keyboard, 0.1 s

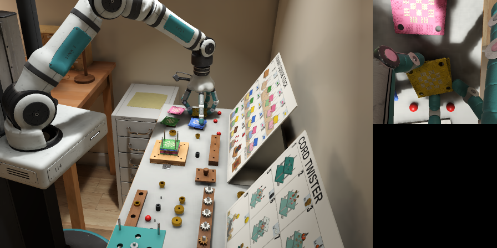R 69 635 1237, 0 100 0, 95 0 33, 54, tips 0 -36 146, 100 -32 140, 20 27 146, -21 28 147, -100 -32 139. Base. Camera 658, 1 49 87, 100 -3 0

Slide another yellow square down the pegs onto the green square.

> r1 w1 x15
